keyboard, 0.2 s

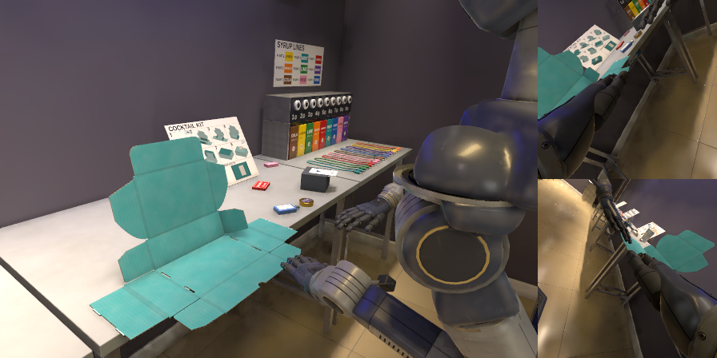R 297 472 896, -34 91 -23, -76 -41 -50, 30, tips 56 104 74, 27 143 97, 4 153 101, -18 145 97, -40 122 85. L 117 490 638, -7 95 32, 19 32 -93, 29, tips 56 -104 74, 27 -144 97, 4 -153 101, -18 -145 98, -40 -123 85. Base. Camera 1368, 1 31 95, 100 -4 0

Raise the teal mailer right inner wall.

R> a9 f10 w2 e6 L> a11 r4 w14 i2 e1 x1
